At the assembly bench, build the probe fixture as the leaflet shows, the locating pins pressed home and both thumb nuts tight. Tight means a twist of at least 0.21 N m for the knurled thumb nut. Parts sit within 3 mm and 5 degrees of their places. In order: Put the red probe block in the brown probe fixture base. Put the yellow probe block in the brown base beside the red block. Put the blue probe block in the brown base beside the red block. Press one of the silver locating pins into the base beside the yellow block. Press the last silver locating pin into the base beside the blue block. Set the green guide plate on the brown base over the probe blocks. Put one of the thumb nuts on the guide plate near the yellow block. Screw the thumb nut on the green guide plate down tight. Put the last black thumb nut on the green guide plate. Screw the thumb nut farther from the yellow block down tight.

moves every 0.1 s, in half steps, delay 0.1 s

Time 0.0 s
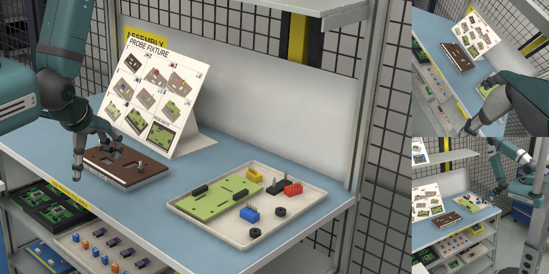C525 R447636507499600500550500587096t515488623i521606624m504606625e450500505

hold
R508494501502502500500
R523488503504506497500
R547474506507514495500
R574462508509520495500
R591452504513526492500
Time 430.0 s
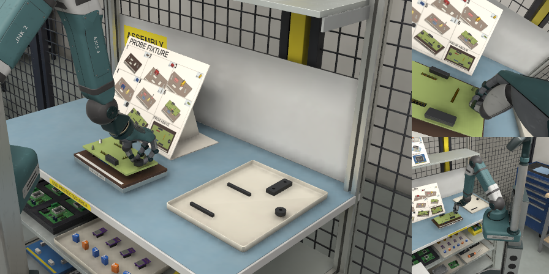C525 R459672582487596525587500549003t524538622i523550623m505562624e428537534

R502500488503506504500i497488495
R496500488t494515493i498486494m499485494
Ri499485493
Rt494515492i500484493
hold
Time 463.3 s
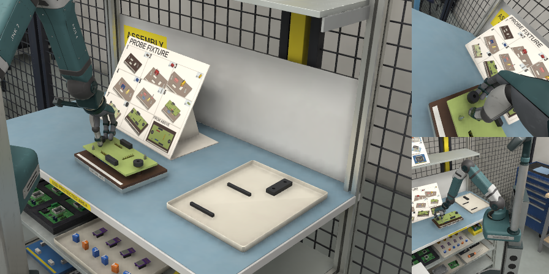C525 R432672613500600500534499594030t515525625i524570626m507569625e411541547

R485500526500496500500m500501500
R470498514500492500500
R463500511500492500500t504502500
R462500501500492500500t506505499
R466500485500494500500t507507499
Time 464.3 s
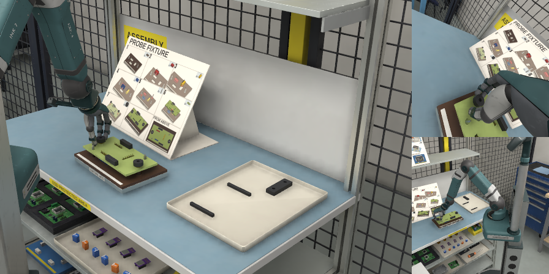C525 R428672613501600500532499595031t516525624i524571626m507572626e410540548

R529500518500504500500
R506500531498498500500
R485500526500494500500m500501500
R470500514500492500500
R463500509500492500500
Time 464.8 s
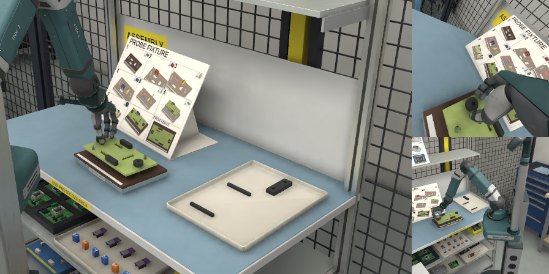C525 R431672617501600500532500595033t511521624i524569625m506569625e411542549

R462500501500494500500t506505500
R466500485502494500500t506507500
R486500472500500500500
R515498474500506500500t500501500
R538500483500510500500t499499500m500499500
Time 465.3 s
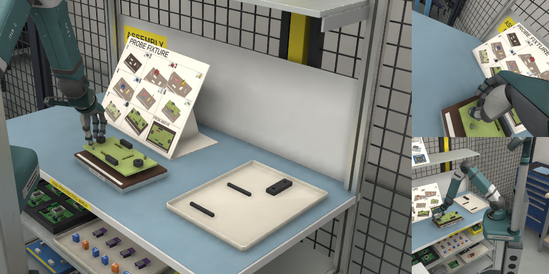C525 R425672614501600500529499596030t517526624i524569625m507573626e409540548

R548502483500512500500
R542502496t499499500m500495499
R527502519
R506500531
R485500526500496500500m500501500
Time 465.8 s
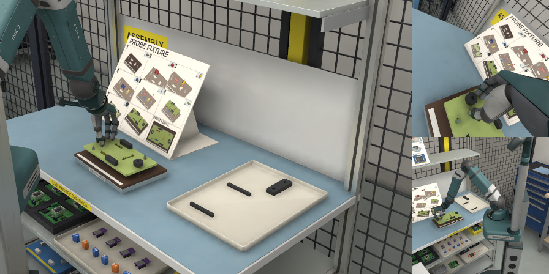C525 R433672615500600500534500594030t515525624i524569626m507569625e412541548

R472498514500492500500
R463500509500492500500
R462500501500492500500t506505500
R466500485500494500500t506507499
R486500472500498500500
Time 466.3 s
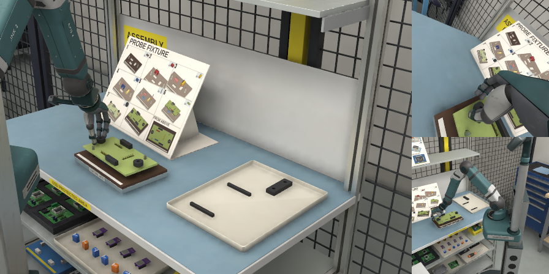C525 R424672617501600500528500596031t516524624i524569625m507570625e408541549

R515498474500506500500t500501500
R538500483500510500500m500499500
R548502483500512500500t499499500
R542502496500508500500t499499500m499495499
R527500519
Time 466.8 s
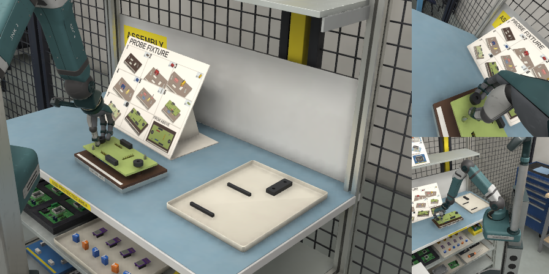C525 R431672613501600501534499594031t516525624i524571626m506569625e411541547

R506500531
R485500526500496500500m500501500
R477500507500494500500
R479500493t503504500
R486500488500498500500t504505500
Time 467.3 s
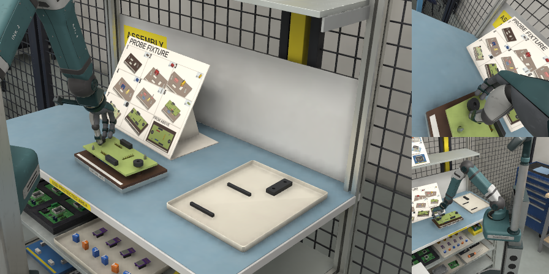C525 R429672616500600500531500595033t513522625i524569625m506570625e410542549

Rt504505500
hold
Rt500501500
Rt499500500
R500500500500498498500t499499500
R500500500499492494500
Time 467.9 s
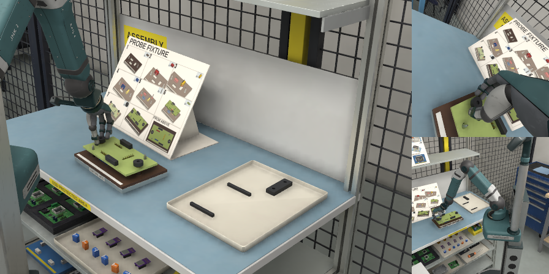C525 R428672615501600500531500595030t516525625i524569625m506570625e410541548

R498502500498484488500
R496502501498476482500
R496502499499472478500
R496500499499470478500
R496500499497468476500
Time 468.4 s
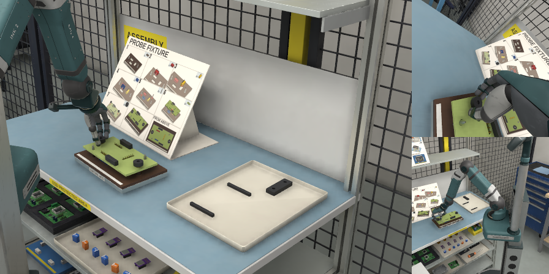C525 R428672615514599500513498599030t516524625i524569625m506570625e409541549

R496502501497468476500
R496502499499474480500
R496500499500482486500
R498500498499490492500
hold
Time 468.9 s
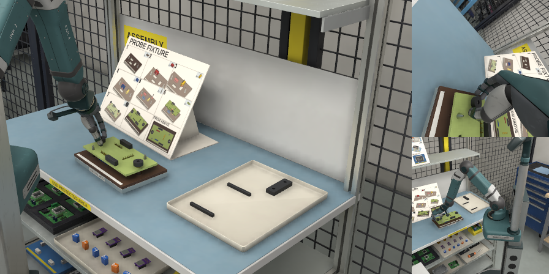C525 R428672615531595504490500599030t515524625i524569625m506570625e408541549

hold
R500500500500500500500t500506500i500495500m500495500
hold
Rt500506500i500495500m500495500
Rt500500499i500499500m500495500
Rt500502499i500498500m500499500
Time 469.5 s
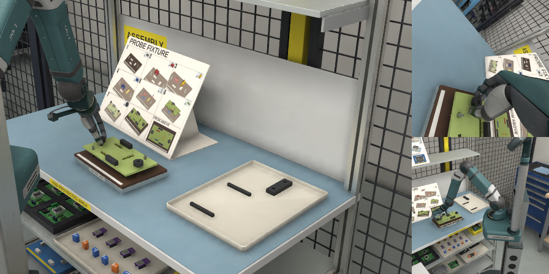C525 R428672615531595503489500599023t515527625i524565626m506564626e408541549

Rt501513496i499493498m500496498
R500500500t502524493i498489497m500491496
Rt503530489i498486495m500488494
Ri498486495
Rt503529489i498485495m499488495
R500500502500502500500
R502500502499510508500
R504500501498520516500
R505500503499528522500
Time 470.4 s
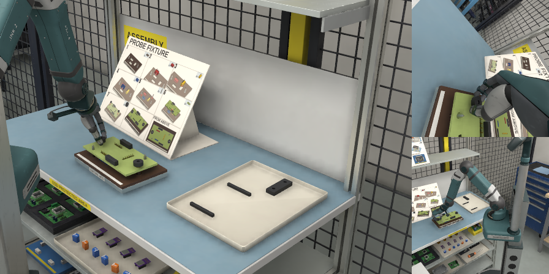C525 R428672615529596503492500600019t515529624i524563625m506563625e408541549

R506498501501530522500
R506498501501532522500
R506498501503532522500
R508498501505532522500t509529489
R508498499505532522500
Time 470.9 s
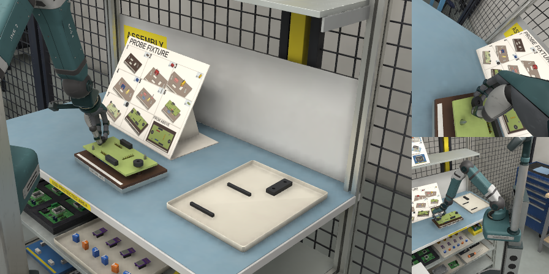C525 R428672615509600499518500598018t511530624i524562625m506563625e409541549

R506500499507534521500
R506500499509534521500
R504500499509532521500
R504500499511532521500
R504500497511530519500t510529489
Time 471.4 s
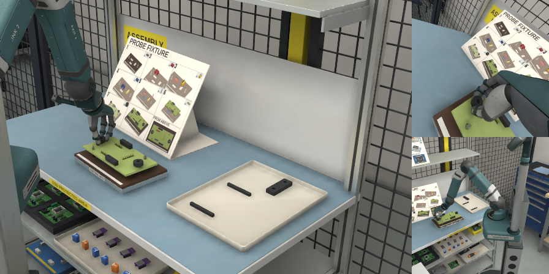C525 R429672615491599505545500589018t511530624i524563625m506562624e411542548

R504500497513530518500
R504502497515528518500
R504502497514526516500t512529489i497486495
R502502498508516511500
R502502500503508506500t514529489
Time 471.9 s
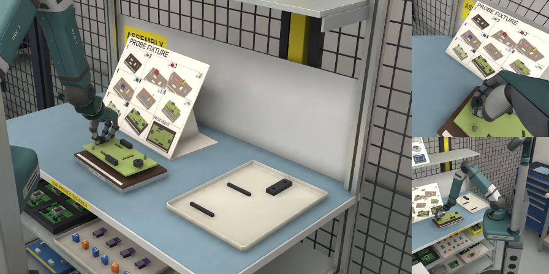C525 R429672615478595521567499574017t510530624i524562625m506563624e412542548

hold
Rt516529489
hold
hold
Rt509515496i499493498m500494498
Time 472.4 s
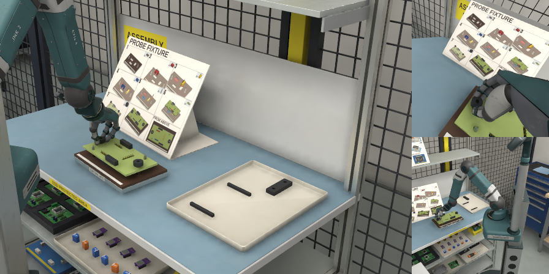C525 R429672615477595522568500573017t510530624i524562625m506563624e412542548

Rt499500500i500499500m500499500
Rt500498500i500502500m500502500
Rt500496500i500504500m500504500
Rt503495500i500507500m500507501
Rt505495500m500508501
Rt506497500i500503500m500508501
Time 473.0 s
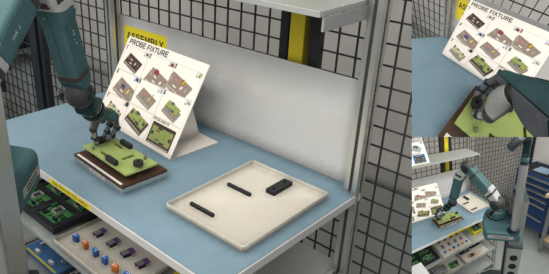C525 R429672615477595522569500573028t510525624i524568626m506567624e412542548

Rt504500500m500507501
Rm500506502
hold
hold
R498502502497496496500
R498502502497490492500
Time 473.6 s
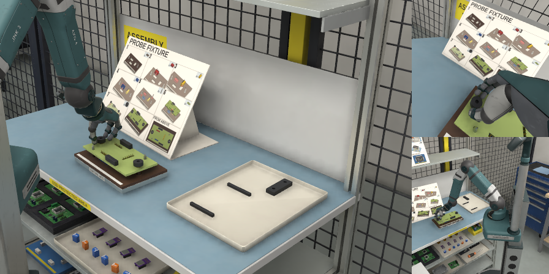C525 R429672615477595523569500573032t515524624i524570626m506572625e412542548

R498502502494482487500
R496502503492476483500
R494500503491472479500m500502502
R494500503491470477500m500501501
R494500503491468477500m500500501
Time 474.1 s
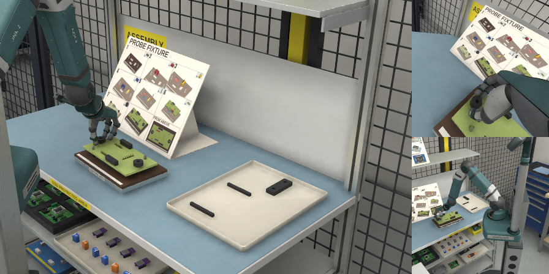C525 R429672615486598514556496583033t515524624i524570626m506574626e412542548

R494500503491470479500m500499500
R494500503491470479500m500497499
R496500503491470479500m500495499
R496500503491470479500m500496499
R494500503491470479500
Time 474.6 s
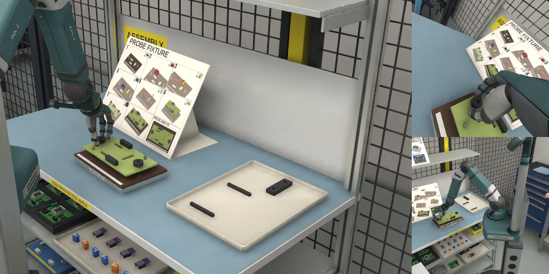C525 R429672615503600504530495595032t515524624i524570626m506572626e410541549

R494500501491470479500
R496500501493472481500
R498500500494480487500
R498500502497486490500
hold
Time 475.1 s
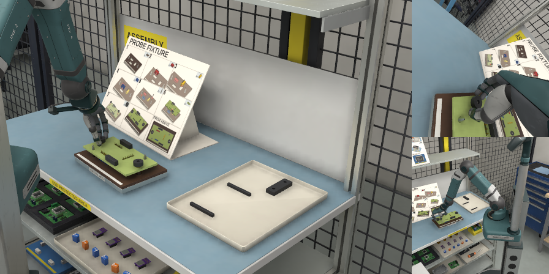C525 R428672615519598500506499600031t515524624i524570626m506570625e409541549

hold
hold
Rt500504501i500494500m500495500
hold
Rt500504500i499494500m500495500
Rt500500499i499494500m500495500
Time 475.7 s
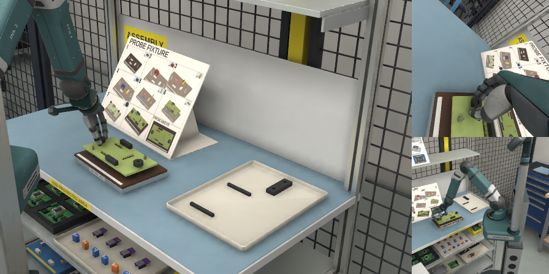C525 R428672615521598500503500600025t515526625i524565626m506566626e409541549

R500500500i500496500m500495500
Rt500507499i500496499m500498499
Rt502520495i499492497m500494497
Rt503530490i497487495m499489494
Rt503532488i497484494m499486493
Ri497483494m499485493
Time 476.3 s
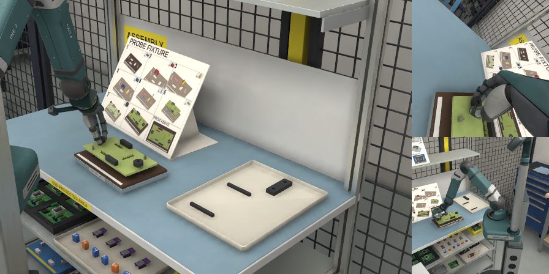C525 R428672615521598500503499600019t516529624i524562626m506563625e409541549

R502500500501506504500
R504500501500518514500
R506500501501528520500i497484494
R506500499503532524500
R506500499505534524500
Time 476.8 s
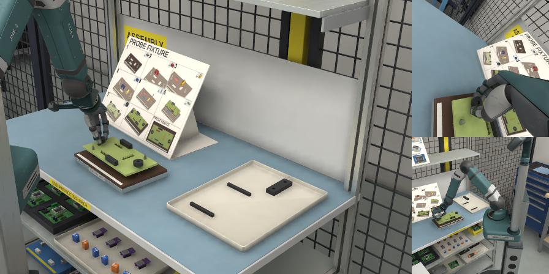C525 R428672615511599499516500599018t513529624i524560625m506563625e409541549

R508500497505534524500
R508500497507534521500t508531488i498486494
R508500497509534521500
R506500497511534521500
R506500497511534521500t511530488i496486494
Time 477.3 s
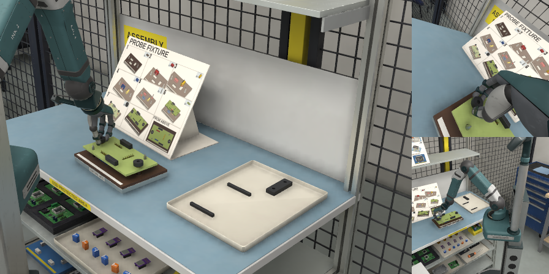C525 R428672615490599506547499588016t509530623i526559625m506563625e411542548

R506500497508526517500
Rt514530488m500484493
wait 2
Rt508516496i497492497m499492497
Rt499500500i500499500m499500500
Rt500498500i500502500m499502500
Rt500496500i500504500m500504500
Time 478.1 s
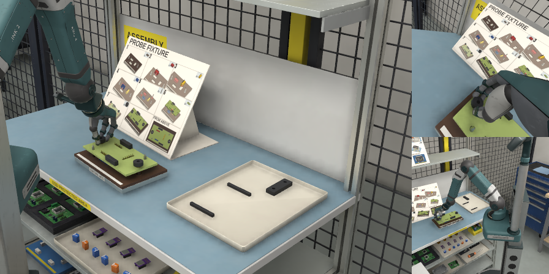C525 R428672615483598511557500582018t507529624i526560626m506564625e411542548

Rt503493500i500510499m500508500
Rt506494500i500510499m500509500
Rt506497501i498506500m501508501
Rt504500501m501505501
Ri498499501
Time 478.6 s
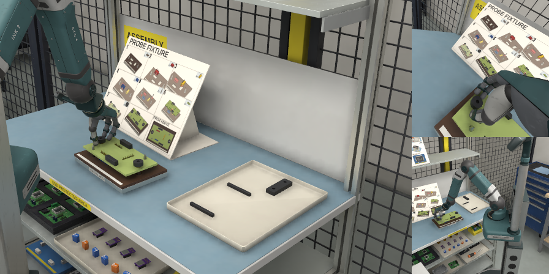C525 R429672615483598512557500582035t512522624i526571625m506572625e412542548

Rt501501500
Rt501501500m500502501
hold
Rm500501501
R500494500
R500482500
R500458502504504501500t500488500i500512500m499511500
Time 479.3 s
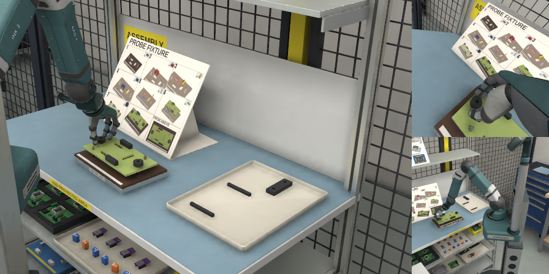C525 R429671615483598511557500582034t515523624i524570626m507574626e411541548

R500434502508508503500t500481500i500519500m500515500
R500424502515512506500
R500434502519516507500m500506499
R503446504524520511500
R505454505526520513500
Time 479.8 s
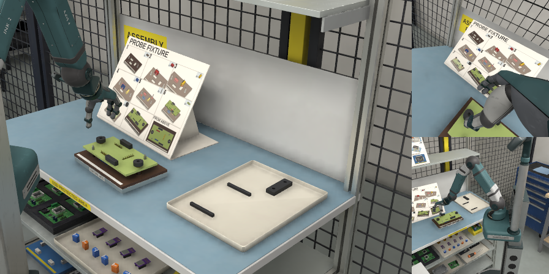C525 R429656616481595525565493576069t515505625i524589626m507589625e408533539

R503458504526520513500
R503458504526518513500
R503458504528518512500
R503458506528518514500
R503460506526516515500
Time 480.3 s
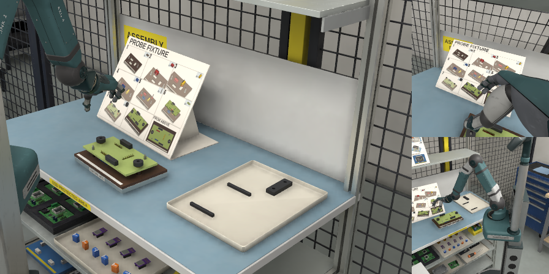C525 R430644618477583550578485561070t515504624i524589626m506589625e407529533

R503464504526514515500
R503468504522512511500
R502478502515508508500
R502488502509504505500
hold
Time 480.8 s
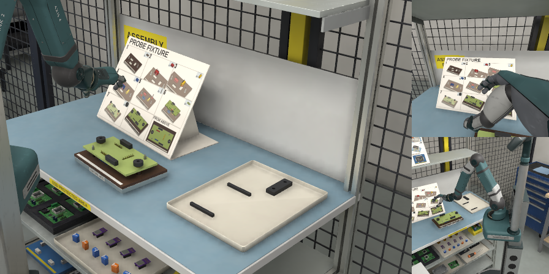C525 R430635620475570567585483549070t515504624i524589626m506589625e406527531

hold
R500500500
hold
hold
hold
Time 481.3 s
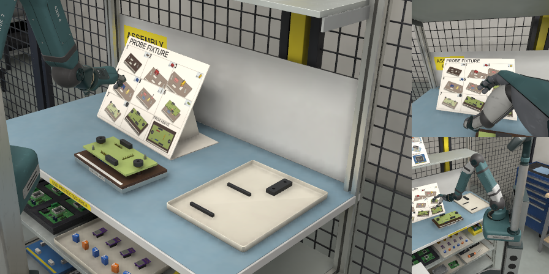C525 R430635620475569568586483549070t515504624i524589626m506589625e406527531

R498500500
hold
hold
